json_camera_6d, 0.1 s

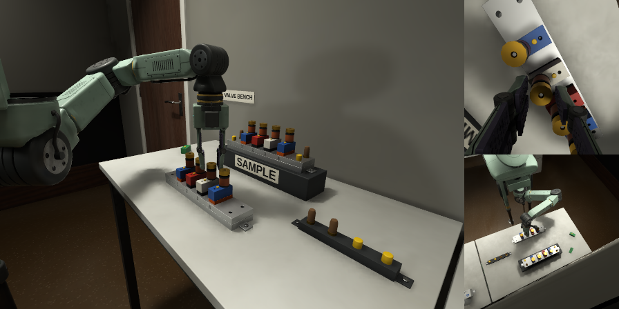R -55 18 605, -1 95 31, -98 4 -17, 33. Base. Camera 1175, 1 -95 -32
{"arm": {"position": [-0.055, 0.018, 0.605], "rotation": [0.174, 0.311, -0.934, -0.985, 0.041, -0.170], "gripper": 0.033}, "base": [0.000, 0.000, 0.000]}

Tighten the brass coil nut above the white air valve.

{"arm": {"position": [-0.055, 0.018, 0.605], "rotation": [0.623, 0.253, -0.740, -0.782, 0.186, -0.595], "gripper": 0.013}, "base": [0.000, 0.000, 0.000]}
